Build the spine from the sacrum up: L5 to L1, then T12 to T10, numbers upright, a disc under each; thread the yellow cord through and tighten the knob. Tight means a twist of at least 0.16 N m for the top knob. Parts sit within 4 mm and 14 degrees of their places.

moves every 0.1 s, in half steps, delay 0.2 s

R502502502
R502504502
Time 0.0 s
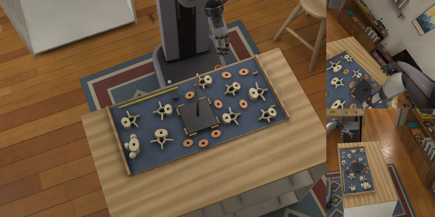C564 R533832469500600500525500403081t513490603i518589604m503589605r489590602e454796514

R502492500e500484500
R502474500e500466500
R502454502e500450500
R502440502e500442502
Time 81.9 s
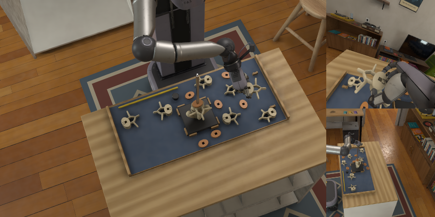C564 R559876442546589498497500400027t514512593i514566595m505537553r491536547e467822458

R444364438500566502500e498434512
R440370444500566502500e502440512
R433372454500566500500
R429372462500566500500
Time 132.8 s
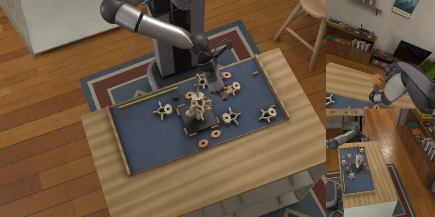C564 R533835421545589502505500400016t515519591i514557591m506538552r492536547e443788475

R401508539500472500500t501516493i503484493
R427508538500478502500t502518492i504483492
R455510533t502519491i504482491
R479508525t502517493i501484492
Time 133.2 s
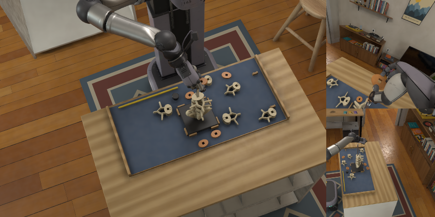C564 R512830427545589511527499404015t515519591i514557592m506538552r491536547e422798483

Rt503512495i494489494r500500499
Rt505508496i492492496
Rt504508496i498492497
Ri500493497
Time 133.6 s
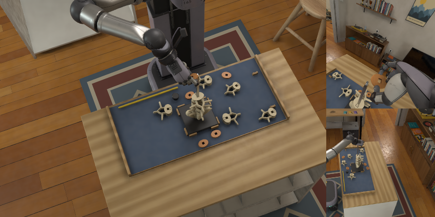C564 R507831431543589514532499405015t513520591i518557592m506538552r491536547e416803487

Rt500507497
hold
hold
Rr500500501
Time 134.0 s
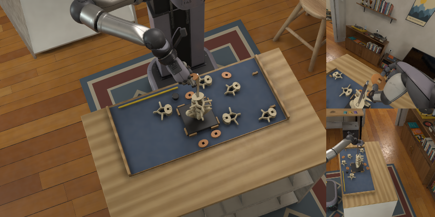C564 R506831431543589514532499405015t517520591i514557592m506538552r491536546e416803487

R504500502t499508496
R504498502i501492497
hold
R504498502
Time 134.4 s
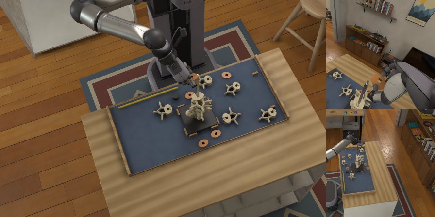C564 R506831431543589514532499405016t516519591i514557591m506538552r491536547e416803487

hold
hold
hold
hold
R506502504502498502500
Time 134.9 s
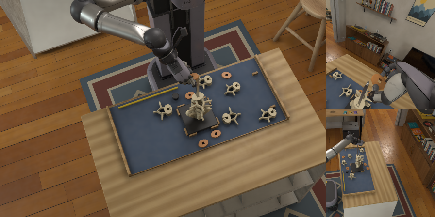C564 R507830432543589514532499405015t516520591i514557591m506538552r491536547e416802487

R512504506504498504500
R514504508506496508500
R516504509506496508500
R516504509506496508500
R516504509506496508500
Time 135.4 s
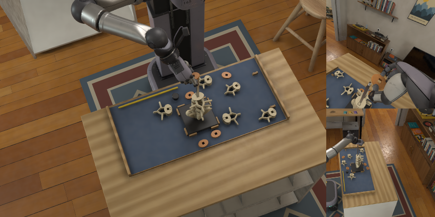C564 R508830432541590516533502406015t516520591i514557591m506538552r491536547e418801486

R514504508508496508500
R514504510508496508500
R514504510508496508500
R514504510506496508500
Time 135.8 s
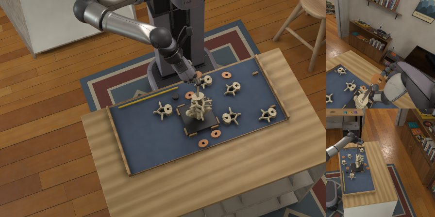C564 R510831434536591521535507407015t516520591i514557591m506538552r491536547e420799484

R510508508504498506500
R506512506
R504516504
R502518502
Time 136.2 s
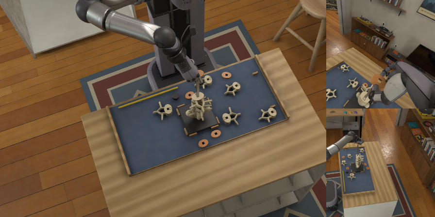C564 R511832435532592524536512408015t516520591i514557591m506538552r491536547e423797483

R502502502t499509496i502490496
Rt499510496i502489496
hold
hold
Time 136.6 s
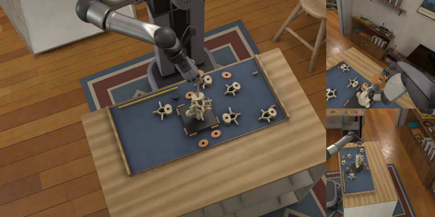C564 R512832435532592524536512408015t516520591i514558591m506538552r491536547e423797483

hold
hold
R502500500t500509496i501490497
R502498500
R502494502
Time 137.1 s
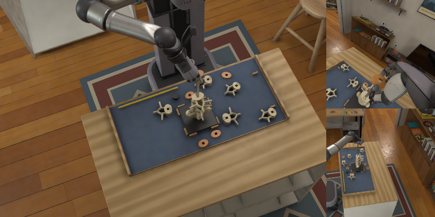C564 R512832435532592524536512408015t515520591i514557591m506538552r491536547e423796483

R502494504
R502496508500500502500
R502504508
R502510506
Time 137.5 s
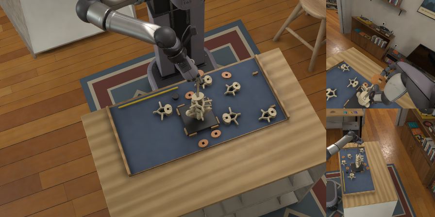C564 R512831435532592524536512408015t515520591i514558591m506538552r491536547e423796483

R502516504
R502518502
R502518502
R502514502
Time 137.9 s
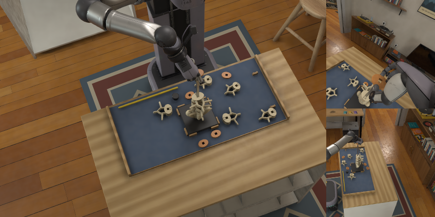C564 R511832436531592524536512408015t515520591i514558591m506538552r491536547e423796483

hold
hold
hold
R500512500
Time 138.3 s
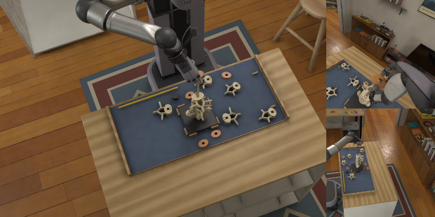C564 R512834436531592524536512408015t515520591i514558591m506538552r491536547e423797483

R500522500
R502538502
R502550502
R502568502
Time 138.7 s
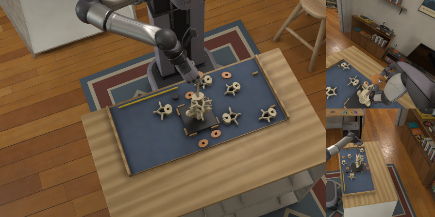C564 R511836436531592524536512408015t515520591i514558591m506538552r491536547e422797483

R502588500
R502614500
R502632500
R502630498
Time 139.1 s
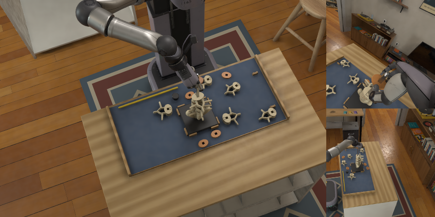C564 R511847436531592524536512408015t515520591i514557592m506538552r491536547e422800482

R502614498
R502588500
R500566502t499509496i501491497
R500544502
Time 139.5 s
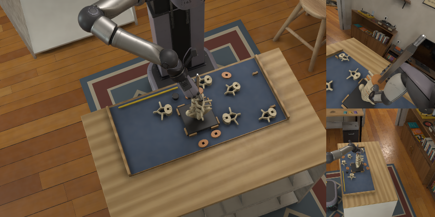C564 R511866436531592524536512408016t515519591i514557591m506538552r491536547e423805478

R502528502
hold
hold
Rt500510495i502490496
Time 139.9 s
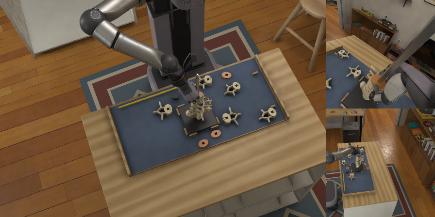C564 R511873436531592524536512408016t515519591i514557591m506538552r491536547e424807477

Rt500512495i502488496
Rt500514494i502487495
Rt501516493i503485493
R502502500500500500500t501518492i503483492
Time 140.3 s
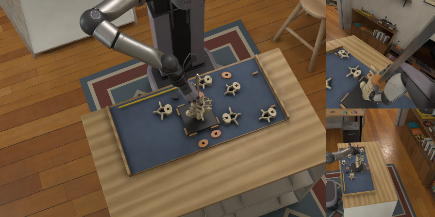C564 R511873436531592524536512408016t515519591i514557591m506538552r491536547e424807477

hold
hold
hold
hold
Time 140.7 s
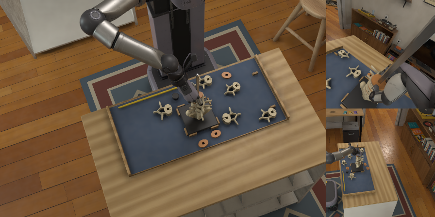C564 R511873436531592524536512408015t515519591i514557591m506538552r491536547e424807477

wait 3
Rt501518492i503485493
Rt500509496i501492497
R502504502t500499500i500499500
Rt500498500i500501500
R502506502t500497500i500503500
Rt499496500i499504500
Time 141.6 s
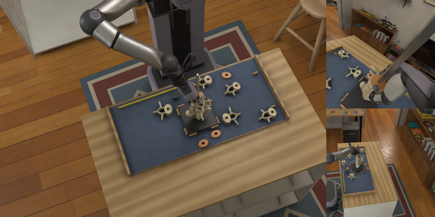C564 R511873436531592524536512408016t515519592i514557591m506538552r491536547e424807477

Rt499494499i499508500m500499503r500499502
Rt499496499i499509500m500500505r500498505
Rt499499499m500500506r501498506
Ri500502501m500500505r501499505
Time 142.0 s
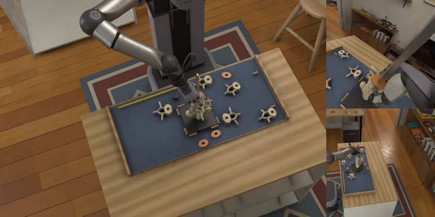C564 R511873436531592524536512408022t514514591i514560591m506537553r491536547e424807477

Ri500499501m500500505r500499504
R500492500
R494480496i500499500
R477470483500504500500
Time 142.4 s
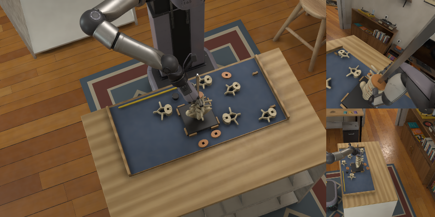C564 R511874436531592524536512408026t513513590i513566592m506537560r492534554e424807477

R455468469498508498500
R427492458496514496500
R403530453496518494500
R391568472494524494500
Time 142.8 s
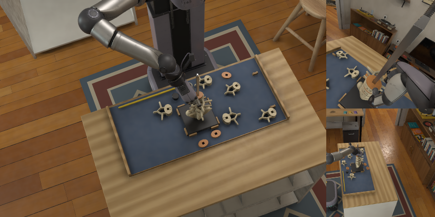C564 R508870434532592523535511407026t513513590i513565592m506537562r491533555e422807479

R388590506492526494500
R395600543492528492500
R402602567492528492500
R416600575492528492500
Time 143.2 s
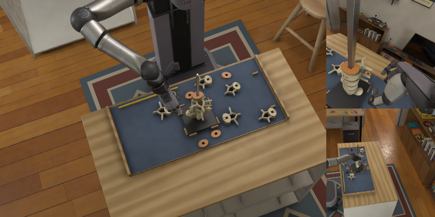C564 R492877428538591517524508403026t513513590i513565592m506537562r491533555e412816487

R432598574492524494500
R452588560494520496500
R471578545496514498500
R485562530
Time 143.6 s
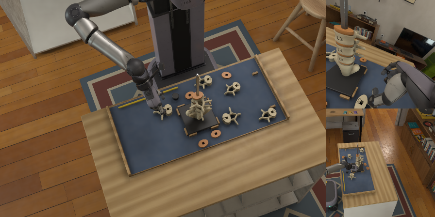C564 R477892438544590507510503400026t513513590i513565592m506537562r491533555e402834507

R495544516498506500500
R502526508
R504514504
hold
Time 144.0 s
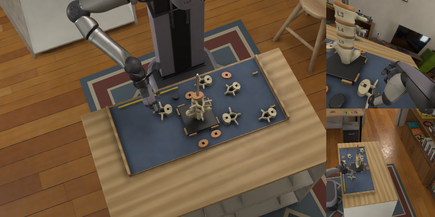C564 R473903444545589502503501400026t513513590i513565592m506537562r491533555e401840515

hold
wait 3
R504504498
R504504496
hold
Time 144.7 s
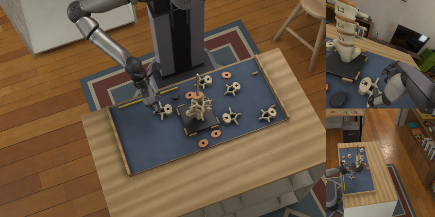C564 R473904445545589501502500400026t513513590i513565592m506537562r491533555e401841515

R502502498
hold
hold
hold
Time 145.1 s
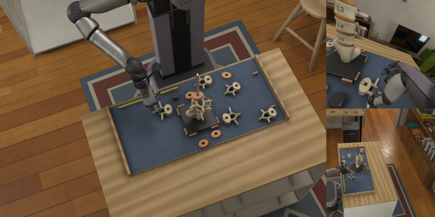C564 R473904444545589501502500400026t513513590i513565592m506537562r491533555e401840514

hold
Rt500499504i499503505
Rt501492510i498511511
Rt501484513i499519512
Rt500480509i501517507
Rt501484503i502509502
Rt499491499i501504499
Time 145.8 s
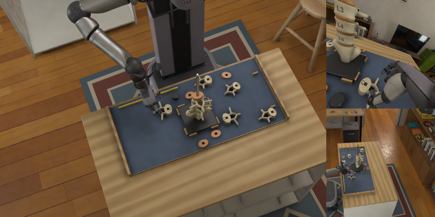C564 R473904444545589501502500400039t514506600i511578603m506537562r491533555e401840515

Rt499496499
hold
R504506500t499509502i499496501
R508514502t500517501i500488500
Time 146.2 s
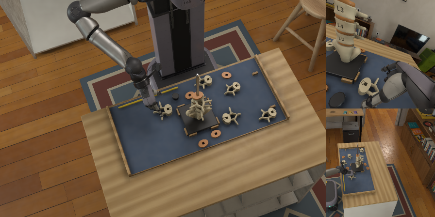C564 R473904444545589501502500400059t513490603i513586605m506537562r491533555e401840515

R514526502i500489500
R520536503500502500500t500504500
R522544503t500503500
R522546503498502500500i500499500
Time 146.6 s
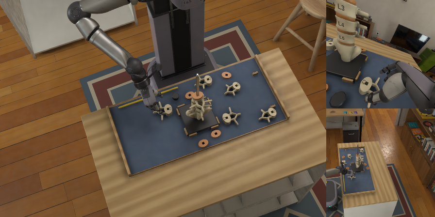C564 R474906444545589501502500400040t513504605i513575606m506537562r491533555e401841514

R522544503
R520538503
R518530501
R514522500
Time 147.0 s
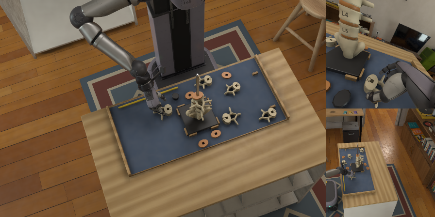C564 R477912445545589500501500400037t513506605i513573605m506537562r491533555e403846512

R510516500
hold
hold
hold
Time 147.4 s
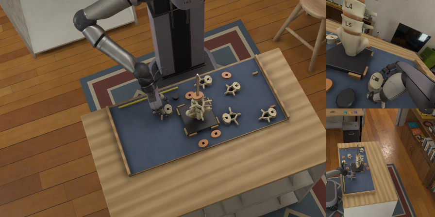C564 R479916445545589500501500400036t513506605i513572605m506537562r491533555e405851512

hold
hold
Re497480484
Ri500499500e497472476
Rt500509500i500490500
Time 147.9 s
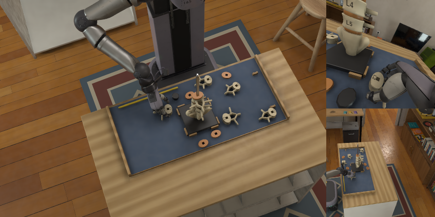C564 R479917445545589500501500400036t513506605i513572605m506537562r491533555e405851513

Rt500511500i500488500
R502502500t500501500i500499500
Rt500506499i500495499r500500499
Rt500514498i501487498m500500497r500500498
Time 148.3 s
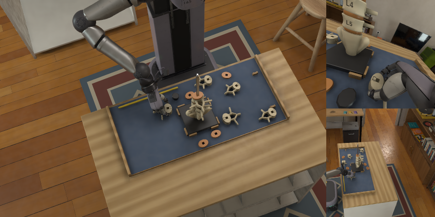C564 R480917445545589500501500400027t513512605i513566606m506537562r491533555e404849510

Rt501520496i502480496
Rr500500497
Rt501521495i502479495m500500497
Rt501521496r500500498
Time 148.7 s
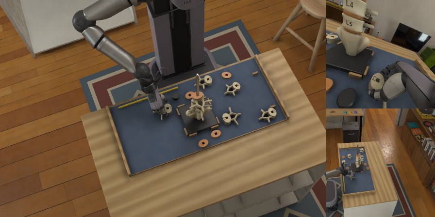C564 R480917445545589500501500400025t513513604i513565605m506537559r491533553e404849510

Rm500500497r500500498
R502496498m500500497r500500498
R502488498
R502470490500498500500m500500498r500501498
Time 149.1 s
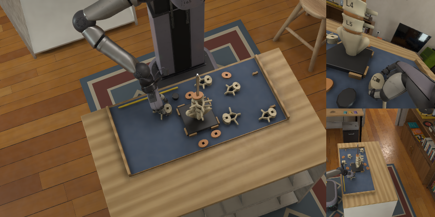C564 R480917445545589500501500400025t513513604i512565605m506537556r491534551e404849510

R501446480500494500500
R501418464500484500500m500501498r500501498
R502392448502468500500
R504384438502458500500e545282399
